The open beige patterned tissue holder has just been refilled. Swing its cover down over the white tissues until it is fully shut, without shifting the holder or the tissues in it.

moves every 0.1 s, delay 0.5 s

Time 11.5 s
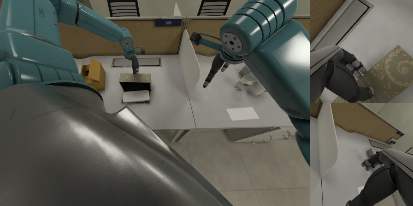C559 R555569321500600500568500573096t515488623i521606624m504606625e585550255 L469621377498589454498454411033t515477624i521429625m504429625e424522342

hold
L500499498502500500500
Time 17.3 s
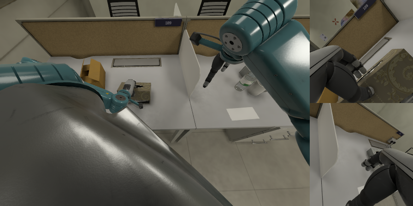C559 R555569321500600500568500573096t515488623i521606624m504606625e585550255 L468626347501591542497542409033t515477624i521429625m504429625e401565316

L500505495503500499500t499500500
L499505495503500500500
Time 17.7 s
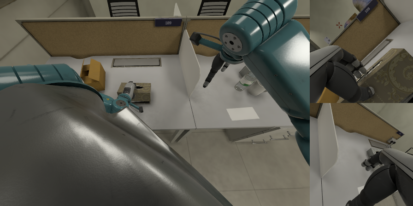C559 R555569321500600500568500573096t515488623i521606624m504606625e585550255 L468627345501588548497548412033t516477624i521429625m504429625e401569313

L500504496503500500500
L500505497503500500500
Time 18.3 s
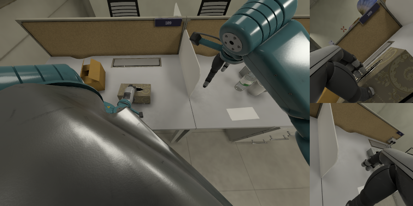C559 R555569321500600500568500573096t515488623i521606624m504606625e585550255 L468630342501584554498554416034t515478624i521429625m504429625e401574308

L500502498502500500500
L499503498502500500500
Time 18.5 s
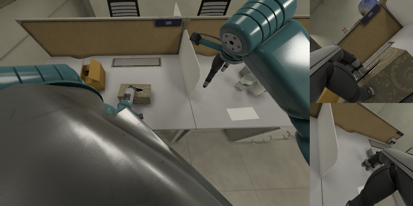C559 R555569321500600500568500573096t515488623i521606624m504606625e585550255 L468631342501583556498556417034t515478624i521429625m504429625e401575307

L499503498
L500503498501500500500
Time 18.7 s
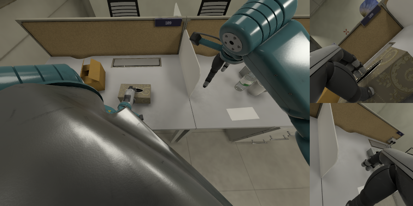C559 R555569321500600500568500573096t515488623i521606624m504606625e585550255 L468632341501582557498557418033t515477624i521429625m504429625e401577306

hold
hold
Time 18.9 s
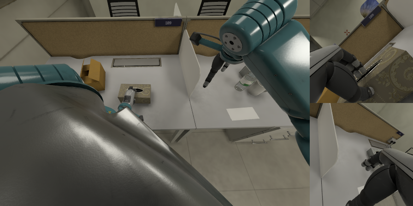C559 R555569321500600500568500573096t515488623i521606624m504606625e585550255 L468632341501581559498559419033t515477624i521429625m504429625e402578305

hold
L499497501499500500500t500506500i500494500m500494500
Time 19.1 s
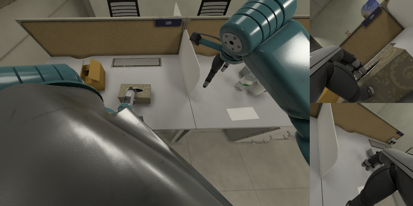C559 R555569321500600500568500573096t515488623i521606624m504606625e585550255 L468633341501580560498560420033t515477624i521429625m504429625e402578304

L498494501497500500500t500512500i500489500m500489500
L497492500496500500500t500516500i500484500m500484500
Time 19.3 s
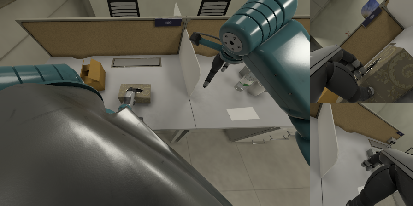C559 R555569321500600500568500573096t515488623i521606624m504606625e585550255 L468633340501580560498560420033t515477624i521429625m504429625e402579303

L496492501496500500500t500518500i500483500m500483500
L495491502495500500500t500518500i500483500m500483500
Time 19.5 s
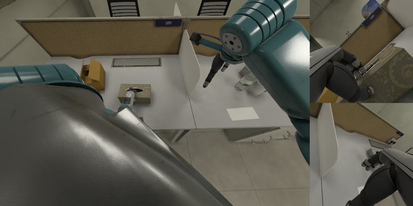C559 R555569321500600500568500573096t515488623i521606624m504606625e585550255 L468633340501580560498560420033t515477624i521429625m504429625e402579303

L495491504495500500500t500518499i500486500m500483500
L495490506494500500500t500513498i500490499m500486499
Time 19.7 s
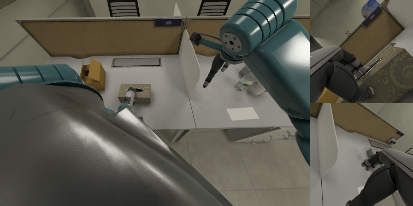C559 R555569321500600500568500573096t515488623i521606624m504606625e585550255 L468633340501580559498559420039t515480624i521426625m504426625e402579304

L494490507493500500500i500493499
L494489509493500501500m500497500
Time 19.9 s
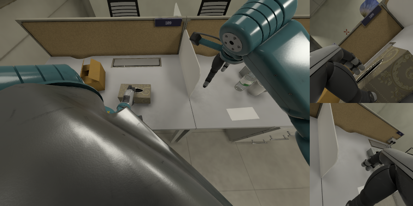C559 R555569321500600500568500573096t515488623i521606624m504606625e585550255 L467631340501582557498557418059t515490624i521415625m504416626e401576305

L493489511493499501500
L492489514493500500500i500499500
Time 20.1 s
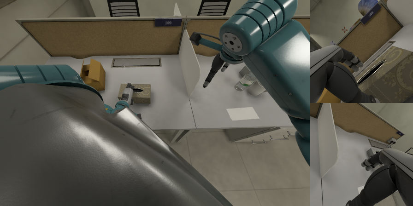C559 R555569321500600500568500573096t515488623i521606624m504606625e585550255 L466629341501584554498554416083t515502625i521404626m504405626e400573307

L491489516492500500500
L492489518492500500500
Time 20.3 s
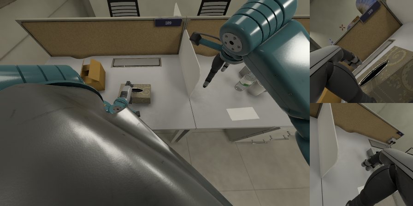C559 R555569321500600500568500573096t515488623i521606624m504606625e585550255 L465627342501587550498550413096t515510623i521398625m504395625e399569310

L493489519492500501500
L492488520492500501500
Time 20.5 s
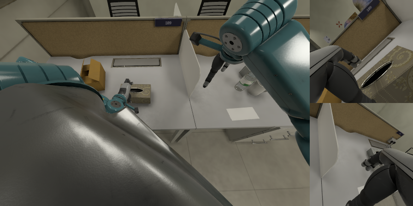C559 R555569321500600500568500573096t515488623i521606624m504606625e585550255 L464625344501589545497545411096t515512623i521395624m504394625e399563314

L492487522492500501500
L492486523492500500500
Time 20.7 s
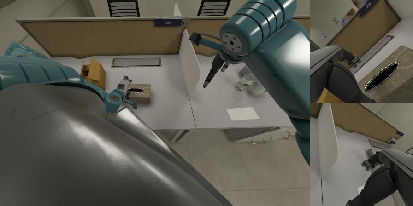C559 R555569321500600500568500573096t515488623i521606624m504606625e585550255 L462623347501592540497540408096t515512623i521394624m504394625e399555320

L491485523492499500500
L492484522492499501500
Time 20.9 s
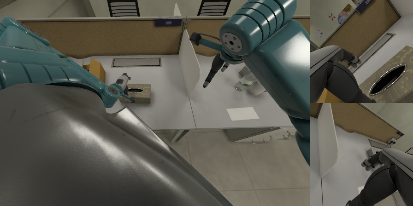C559 R555569321500600500568500573096t515488623i521606624m504606625e585550255 L460621350501594534497534406096t515512623i521395624m504394626e403543328

L494483520492500501500e511462489
L495482519493500501500e505469486
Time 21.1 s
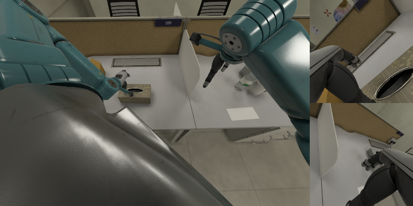C559 R555569321500600500568500573096t515488623i521606624m504606625e585550255 L458618355501596529497529404096t515512623i521395624m504394626e410529334

L495481518494500500500e505472486
L495482516494500500500e505475486
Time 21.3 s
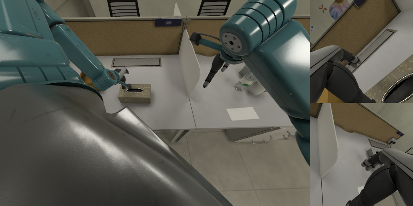C559 R555569321500600500568500573096t515488623i521606624m504606625e585550255 L456615359501597523497523403096t515512623i521395624m504394626e417517337

L495483515494500501500e503480487
L496483513495500501500e502483488
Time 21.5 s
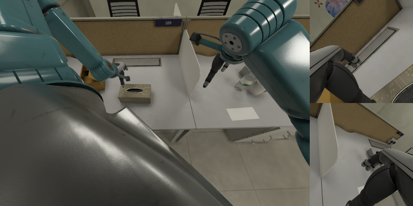C559 R555569321500600500568500573096t515488623i521606624m504606625e585550255 L455612364500599517498517401096t515512623i521395624m504394626e421507335

L498483512496500500500e504485490
L498485509496500500500e506486492
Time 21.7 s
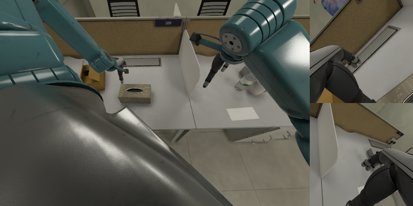C559 R555569321500600500568500573096t515488623i521606624m504606625e585550255 L454608367500599512498512401096t515512623i521395624m504394626e422500332

L499487508497500500500e507488493
L500492504e505493496
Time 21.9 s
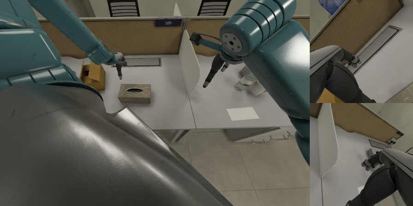C559 R555569321500600500568500573096t515488623i521606624m504606625e585550255 L453605371500600507498507400096t515512623i521395624m504394626e423495329

Le502498499
L500500500
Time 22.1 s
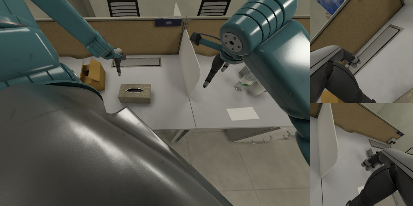C559 R555569321500600500568500573096t515488623i521606624m504606625e585550255 L452601373500600504498504400096t515512623i521395624m504394626e424491327

hold
hold
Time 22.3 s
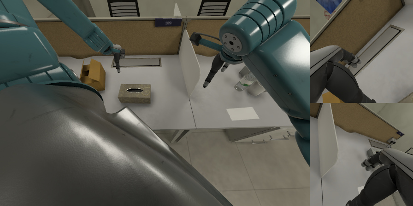C559 R555569321500600500568500573096t515488623i521606624m504606625e585550255 L452598375500600501498501400096t515512623i521395624m504394626e425488325

hold
hold
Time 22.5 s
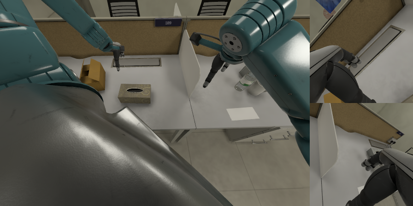C559 R555569321500600500568500573096t515488623i521606624m504606625e585550255 L452596376500600500498500400096t515512623i521395624m504394626e426486324

hold
hold
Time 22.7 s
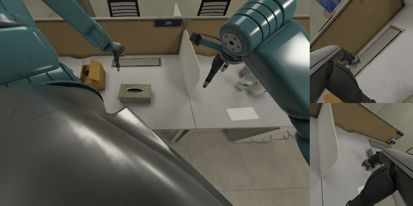C559 R555569321500600500568500573096t515488623i521606624m504606625e585550255 L452596376500600500498500400096t515512623i521395624m504394626e426486324

hold
hold
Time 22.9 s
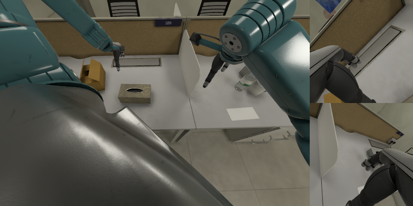C559 R555569321500600500568500573096t515488623i521606624m504606625e585550255 L452596376500600500498500400096t515512623i521395624m504394626e426486324

hold
hold
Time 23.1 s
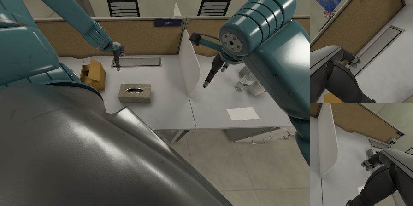C559 R555569321500600500568500573096t515488623i521606624m504606625e585550255 L452597376500600500498500400096t515512623i521395624m504394626e426486324

hold
